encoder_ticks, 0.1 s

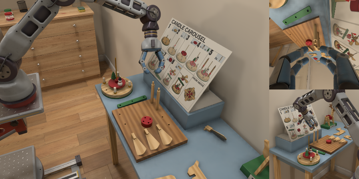R joints 11 42 74 -36 73 20, 904 -257 213, -18 -53 -83, 95 -30 -1, 30, tips 18 -23 147, 18 23 146, -18 24 147, -18 -24 146. Torso joints 380. Base. Camera 508 -951 727, 32 72 -62, 91 -41 0
2169,2524,2891,1644,2881,2277,30,18,-23,147,18,23,146,-18,24,147,-18,-24,146,380,0,0,2048

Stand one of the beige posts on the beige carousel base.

2171,2549,2934,1615,2811,2306,31,18,-23,147,18,24,146,-18,24,147,-18,-24,147,380,0,0,2048
